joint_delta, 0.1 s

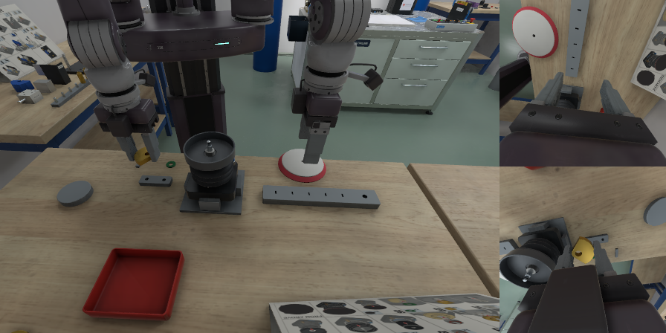R joints -2 32 27 105 3 16 19, 406 -172 167, -1 2 -100, -34 -94 -1, 40. L joints -4 41 23 74 0 42 -106, 531 161 213, 0 0 -100, 94 -35 0, 70. Torso joints 881. Base. Camera 851 -71 499, -69 23 -68, 30 95 2

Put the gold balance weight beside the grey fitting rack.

R520564524463493448487490 L500501500500500501500500 B500500500
